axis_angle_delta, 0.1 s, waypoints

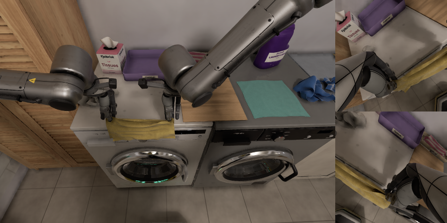R 493 -6 103, -34 0 -94, 94 1 -34, 0, tips 18 48 132, 25 57 134, 7 60 134, -11 55 132. L 492 206 102, -35 -1 -94, -94 0 35, 0, tips 18 -47 132, 25 -61 135, 6 -60 134, -11 -56 131. Base. Head 0 49. Camera 133 2 549, 66 0 -75, 0 -100 0

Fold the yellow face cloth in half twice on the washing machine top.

right position: 0.0 0.0 -1.0; rotation: 0.19 -0.97 -0.12 0.3; gripper: 0.0; thumb: 0.1 1.2 -0.5; index: -0.2 -0.7 -0.3; middle: 0.0 -0.5 -0.2; ring: 0.0 0.1 0.0
left position: 0.1 0.0 -1.0; rotation: 0.05 -1.00 -0.05 0.3; thumb: 0.1 -1.2 -0.5; index: -0.2 1.0 -0.4; middle: 0.0 0.4 -0.2; ring: 0.0 -0.1 0.0
base: 0.0 0.0 0.0
head: 0.3 0.4
